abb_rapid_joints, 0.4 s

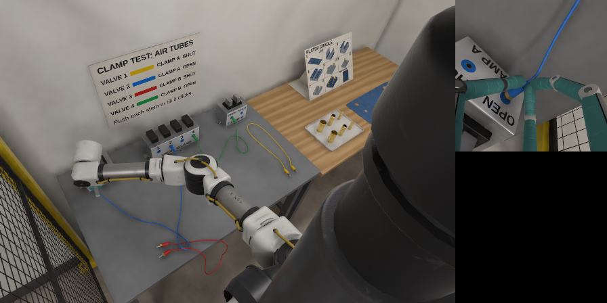R joints 76 4 -87 62 67 -74 -51, 736 72 914, 22 8 -97, -34 94 0, 2, tips 0 -14 198, 4 3 200, -3 0 200. Torso joints 429. Base. Camera -12 76 1955, 47 -42 -78, -59 -81 8
MoveAbsJ [76.1,4.3,-86.6,61.9,67.4,-74.5,-50.8], vmax, fine, tool0;
g_MoveTo 2.0;
Set_thumb [0.0,-14.4,198.2];
Set_index [4.0,2.6,200.2];
Set_middle [-3.0,-0.2,199.5];
Set_torso [429.5];
Set_base [0.0,0.0,0.0];

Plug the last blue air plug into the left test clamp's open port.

MoveAbsJ [76.6,2.4,-86.3,57.7,68.0,-73.8,-53.1], vmax, fine, tool0;
g_MoveTo 5.0;
Set_thumb [0.0,-8.7,197.3];
Set_index [-8.3,-4.9,195.1];
Set_middle [7.5,-4.6,195.7];
Set_base [-0.1,0.0,0.0];
